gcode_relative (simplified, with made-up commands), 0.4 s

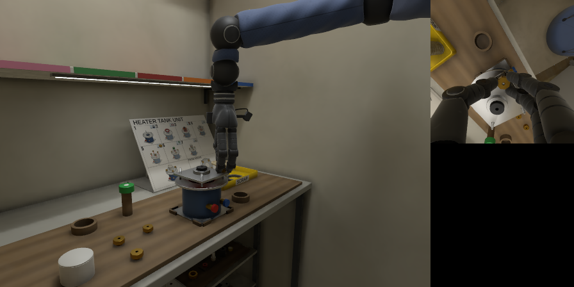R 836 -244 156, 1 1 -100, -81 58 0, 14, tips 0 -19 176, 15 17 177, -15 17 178. Base. Camera 369 310 344, 66 -73 -17, -74 -67 1

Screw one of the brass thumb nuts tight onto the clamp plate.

G91 G1 X-1.7 Y-0.8 Z0.3 A0.1 B0.2 C-41.3 S0.0
